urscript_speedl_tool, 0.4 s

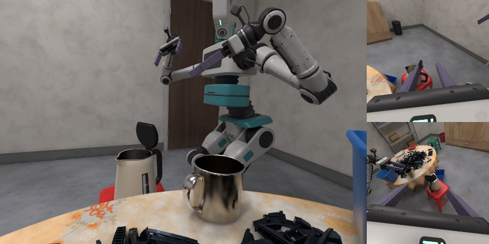R -95 -173 1018, -9 59 -80, -84 39 38, 128. L 40 -67 641, -77 53 35, 26 -24 94, 54. Camera 823, 1 17 99, 100 -3 0

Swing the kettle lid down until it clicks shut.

speedl(in_tool([0.000, 0.000, 0.000, 0.00, 0.00, 0.00]), a=5) # right
rq_move(0) # right
speedl(in_tool([-0.059, -0.011, 0.212, -0.16, -0.44, 0.43]), a=5) # left
rq_move(147) # left
